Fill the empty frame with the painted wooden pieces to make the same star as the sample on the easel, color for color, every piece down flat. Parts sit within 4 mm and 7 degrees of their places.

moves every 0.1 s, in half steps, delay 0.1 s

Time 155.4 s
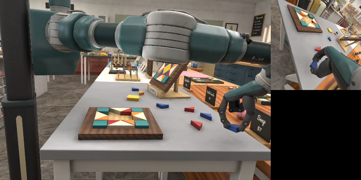C512 R569549378501600499431501572025t515525624i524564626m506566626r490540560l479539554e513494346

R390482479502502501500r500501497l500501498
R388494483502502501500
R403498486500504503500
R425500489r499501499l500501499
R454500492
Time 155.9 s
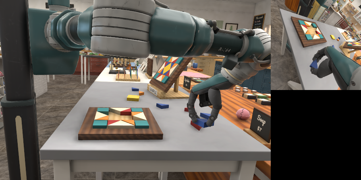C512 R547548374500600500433500574025t515525624i524564626m506566626r490541557l479541552e492493328

R480500498
Rr500501499l500501499
hold
hold
hold
B500501499
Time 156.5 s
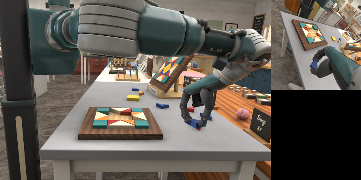C512 R544548374499600500433500574025t515525624i524564626m506566626r490542556l478542551e490492327

B499506495
B497517488
B494530479
B492542471
B491551464
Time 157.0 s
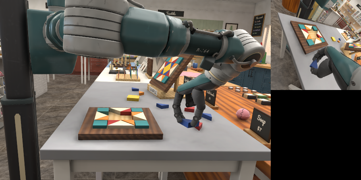C512 R535548376499600500437500577025t515525624i524564626m506566626r490542556l478542551e478492332

B490559458
B489564455
B489566453
B490566453
B490564454
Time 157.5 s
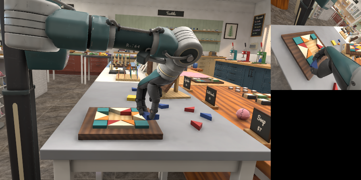C512 R504548387499600500452500587025t515525624i524564626m506566626r490542556l478542551e444492352

B490560457
B491552462
B493543469
B495532477
B496521485
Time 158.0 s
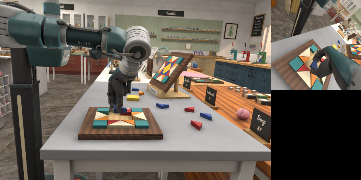C512 R485548398500600500462500593025t515525624i524564626m506566626r490542556l478542551e419492371

hold
hold
hold
hold
hold
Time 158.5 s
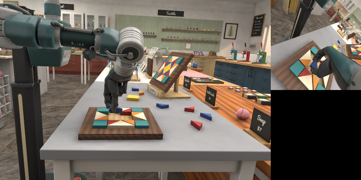C512 R484548397499600500462499593025t515525624i524564626m506566626r490542556l478542551e418492373

hold
hold
hold
R497512500500504500500
R497526500500506500500
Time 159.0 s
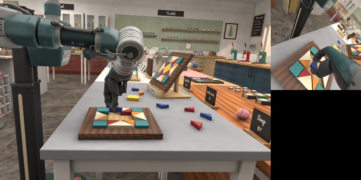C512 R484549398499600500463500593025t515525624i524564626m506566626r490542556l478542551e417492373

R497534500
R497532500
R495518497
R491506491
R488500489
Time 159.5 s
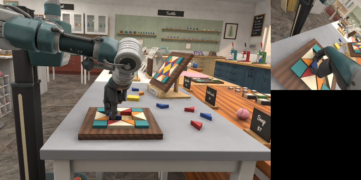C512 R484555397499600500465500594024t515526624i524564626m506566626r490542556l478542551e417493373

R490500490
hold
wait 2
Rt501504499i500498499m500497499
Rt499500500i500500501m500499500
Rt500499500i500501500m500501500
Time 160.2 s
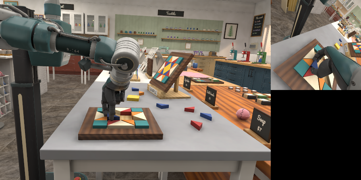C512 R483555395499600500465500594025t515525624i524564626m506567626r490542556l478542551e416493372

Rt500498500i500502500m500502500
R499500502t500498500i500503500m500503500
R499500502t500497500i500504500m500503500
Rt500491500i500512500m500509499r500500503l501498502
Rt501490500i499514499r500499504l500499503
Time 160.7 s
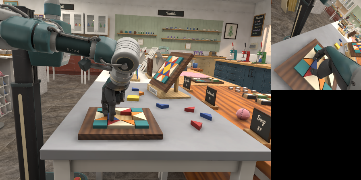C512 R483555395499600500465500594034t514521624i524569626m506572626r490542557l478542551e416493372

Rt501491500i499512499m501505499r500497505l501498506
Rt501494500m501500500r500499506l500500504
R500488510i500499500l500500502
R504466522i501496501r500501503l500500502
R511458554500498500500t500503500r500500502
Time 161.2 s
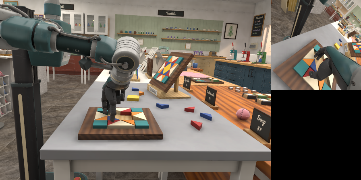C512 R484551398499600500465500594049t515512624i524578625m507576625r490541564l478540557e416493373

R519470591500496500500t500505500
R527486619500494500500t500505500i500499500l500500501
R530496628500494500500r500500501
R528500632
R528500632501496498500l501499501e573502524
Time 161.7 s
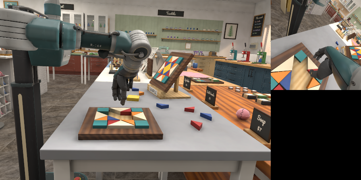C512 R491548426499600499461500592044t515517624i524576625m507576625r490540566l478540559e429494376

R526498630501494498500e576502531
R527496629501494498500e585500539
R526498630501496498500
R527496633501496498500
R527498633501494498500
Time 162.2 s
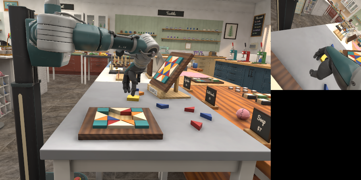C512 R499548459500600500457500590044t515517624i524576625m507576625r490540566l479539559e452495387

R529498630500494500500
R530500628500496500500e584502583
R528500632501496498500e576500587
R528502632501496498500e572502596
R529508630501494498500e566510605
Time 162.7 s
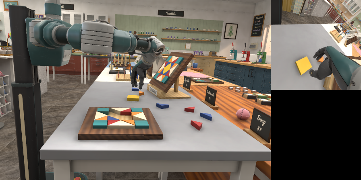C512 R508548496499600499452500588044t515517624i524576625m507576625r490540566l479539559e474495409

R528522610e551512594
R518540579501498498500
R508540545
R502522518
hold
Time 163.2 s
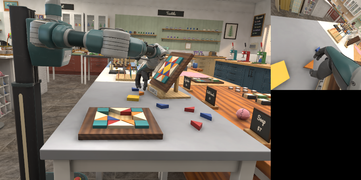C512 R512555511499600500451500587044t515517624i524576625m507576625r490540566l479539559e482499425

R498500499
hold
hold
R499500502500498500500
R500502500
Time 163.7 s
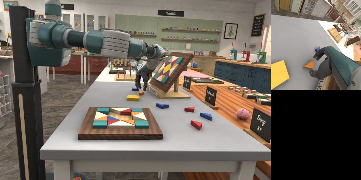C512 R512556511500600500450500587044t515517624i524576625m507576625r490540566l479539559e482499425

R500500500500500500500
hold
hold
hold
R497514500
R496526499
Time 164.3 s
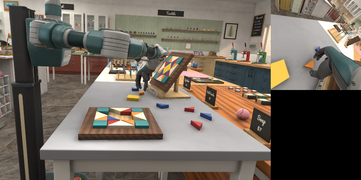C512 R512556511500600500450500587044t515517624i524576625m507576625r490540566l479539559e482500425

R496530499
R496520502
R496510502
hold
hold
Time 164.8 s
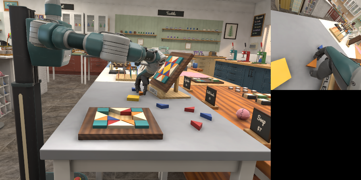C512 R512561511500600500450500587043t515517624i524576625m507576625r490540566l479539559e482503425

Rt500502500i500497500m500497500
Rt500508500i500491500m500492500
Rt500512500i500488500m500488500
Rt499511500i500488500m500488500
Rt500501500i500494500m500495500
Rt500501499i499497499m500499499
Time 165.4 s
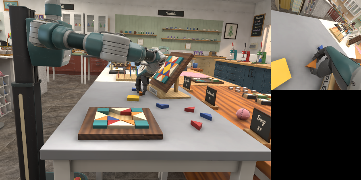C512 R512561511500600500450500587026t515524625i525566626m507564626r490540566l479539559e482503425

Rt500506498i499496498m500498498r500500499l500500499
Rt501511498i498495498m500497498r500500497l500500497
R499496502l501500497
R497474500i499495499r500500497
R495448494500504500500r500500497l501501498e498470486
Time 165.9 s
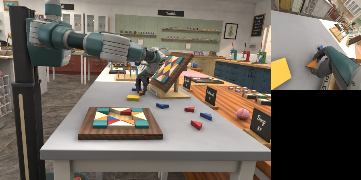C512 R512560510500600500450500587025t515525624i524566626m506564625r490540563l479539557e482502425

R486442468500522500500l501500498
R477452438500544500500r500500497l500500498
R471468409500562500500r500500497l500500498
R467478394500572500500e411470372
R466488388500576500500r500501497l500501498
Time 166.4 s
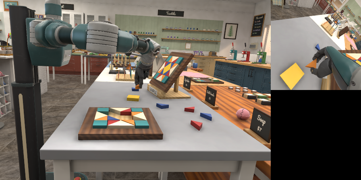C512 R506549493500600500489500599025t515525624i525566626m506564625r490540559l479540553e468493401

R467492387500578500500
R468498385499578502500
R468500385499578502500
R466500384499578502500r499501499l500501499
R467498382499576502500
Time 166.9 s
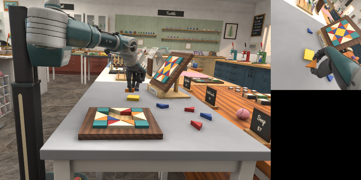C512 R498548462500600500556500583024t515525624i525566626m506564625r490541557l479541552e435492378

R466498384499576502500
R467498387500578500500r500501499
R467498387498578499500
R468498385497578500500
R468500385499578502500
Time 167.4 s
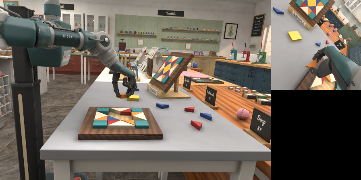C512 R489548432500600500596499527024t515525624i525566626m506564625r490542556l478541551e402493372

R469502393499574502500
R476512420499556502500
R485520448499536502500
R494516477
R499506494
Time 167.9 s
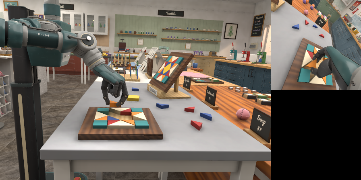C512 R484550413500600501599500484024t515525624i525566626m506564625r490542556l478541551e389493373

hold
R499500502
R499502502498502499500
R499508502498500499500
R500514503500498500500
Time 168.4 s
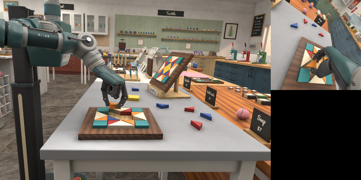C512 R484551413500600500599500484024t515525624i525566626m506564625r490542556l478541551e390492373

R502518501
R500518503
R494512508
R492504511
R490500510
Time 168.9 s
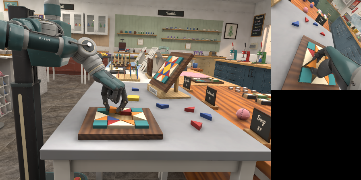C512 R483555414500600500599500485024t515525624i525566626m506564625r490542556l478541551e390492373

R493500507
R497500505
hold
Re492516501
Re493518503
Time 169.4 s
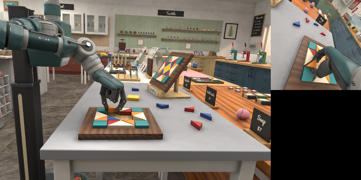C512 R483555414500600500599500484024t515525624i525566626m506564625r490542556l478541551e390493373

hold
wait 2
Rt500506499i499496499
Rt500502500i500499500m500499500
Rt500499500i500501500m500501500
Rt500499500i500502500m500502500
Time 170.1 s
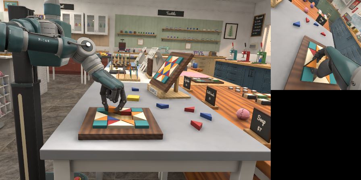C512 R483555414500600500599500485025t515525625i525566626m506564625r490542556l478541551e390494373

R499500502t500498500i500502500m500502500
Rt500498500i500503500m500503500
Rt500494500i500508500m500508500r500499501l500499501
Rt500494500i499509500m500509501r500497503l501498503
Ri499508500r500498506l501498505
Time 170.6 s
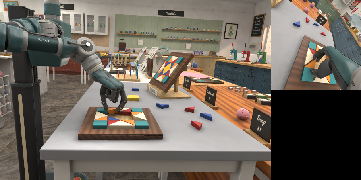C512 R483555414500600500599500485035t515521625i525572626m506570625r490542557l478541552e389494373

Rt500498500i498505499
R500496503t500501500
R511478508500504500500i499500500r500500502l500500502
R529462515500510500500i501497501r500500502
R563466529500522500500r500500502l500500502
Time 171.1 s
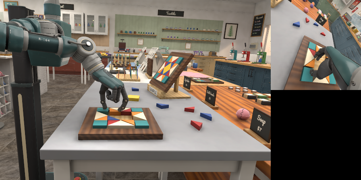C512 R484552415500600500598500483043t515519625i523578625m506575626r490540563l479539557e393494372

R592478542500532500500i501497500r500500502l500500502
R614490550500538500500r500500502
R618496551499540502500
R617500550497540500500e662484552
R615498548498540499500e646484563
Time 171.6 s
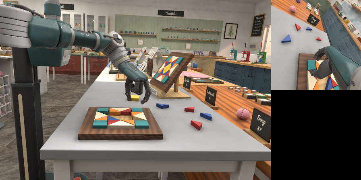C512 R513548427499600501587501451041t515519625i524574625m506575626r490540566l478539559e435491378

R615496548500540497500e634486577
R615498548498540499500e625494587
R617498550498540499500e615500597
R615502551498540499500e604504606
R612508549500540497500e596508618
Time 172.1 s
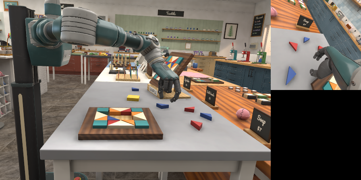C512 R542548437499600500566501425041t515519625i524574625m506575626r490540566l478539559e468489401

R606516544498538499500e581516622
R581530534498528499500e558524606
R552542524500518497500
R523530509500508497500
R506510502
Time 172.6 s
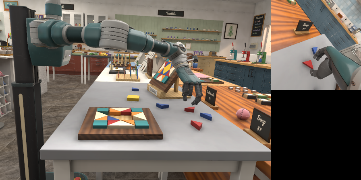C512 R564556446500600500545500410041t515519625i524574625m506575626r490540566l478539559e482494424

hold
R497500500
R499502502t500503500i500498500m500497500
R499512502t500504499m500498499
R499524502t500502500i500498500m500498500
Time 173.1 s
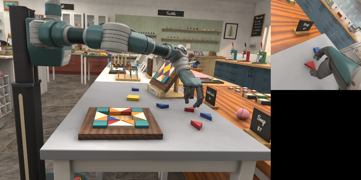C512 R564556446500600500545500411038t515520625i524573625m506574626r490540566l478539559e482494424

R499526502t500503500i500498500m500498500
R498518499t500506499i499497499m500496499r500501498l501500498
R498506499t500499500i499500500m500499500r500500501l501500501
Rt500498500i500501500m500501500r500500501
hold
